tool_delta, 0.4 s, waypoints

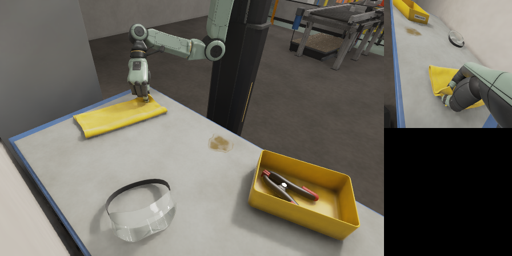R -174 498 797, 9 100 -1, -3 0 -100, 0, tips 20 46 147, 22 67 149, 8 54 76, -13 52 68. Camera 525, 3 64 77, 100 -5 0

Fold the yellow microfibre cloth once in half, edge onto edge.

R500500495500500500503t499493501i499505501m500498512r500498508
